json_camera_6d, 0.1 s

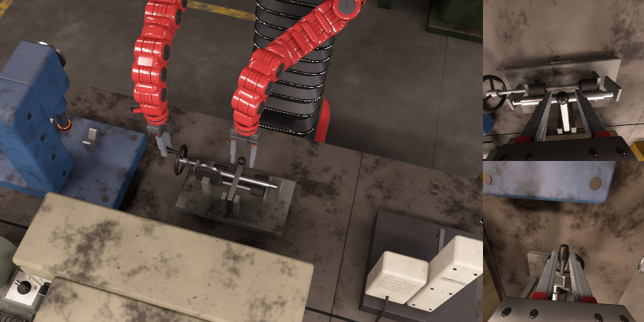R -231 -37 1583, 7 64 77, 29 -75 60, 21. L 3 1 1551, -7 68 73, 96 24 -13, 46. Camera 2312, 1 -50 -87
{"right": {"position": [-0.231, -0.037, 1.583], "rotation": [-0.954, -0.182, 0.237, 0.291, -0.748, 0.597], "gripper": 0.021}, "left": {"position": [0.003, 0.001, 1.551], "rotation": [0.268, -0.694, 0.668, 0.961, 0.243, -0.134], "gripper": 0.046}}

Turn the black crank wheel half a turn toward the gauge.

{"right": {"position": [-0.231, -0.037, 1.583], "rotation": [-0.954, -0.183, 0.237, 0.292, -0.749, 0.595], "gripper": 0.017}, "left": {"position": [0.002, 0.001, 1.550], "rotation": [0.268, -0.694, 0.668, 0.961, 0.243, -0.134], "gripper": 0.046}}
